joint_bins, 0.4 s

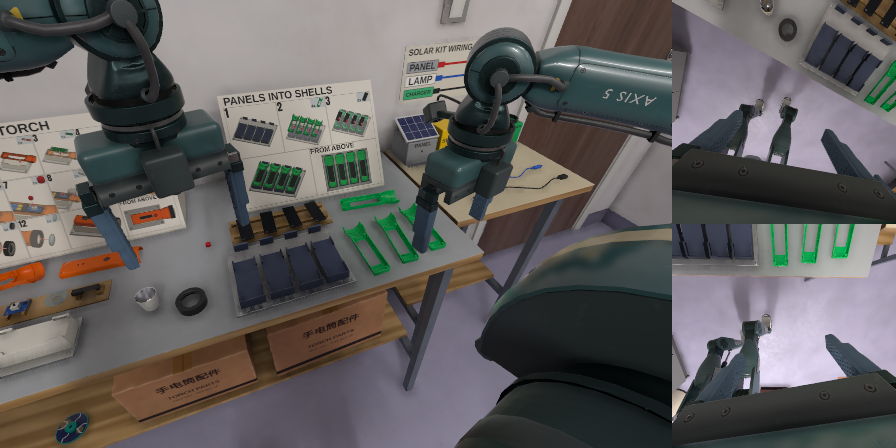R joints 40 99 -28 130 -77 95 -145, 293 -380 249, 0 0 -100, 0 -100 0, 110. L joints 114 3 -95 82 -65 89 -101, 411 -68 309, 0 0 -100, 0 -100 0, 110. Torso joints 430. Base. Head -35 40. Camera 99 -48 547, 63 -44 -65, -57 -82 0

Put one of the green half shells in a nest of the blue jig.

128 129 128 129 129 128 128 255 128 129 128 129 128 128 129 255 128 216 109 106 128 128
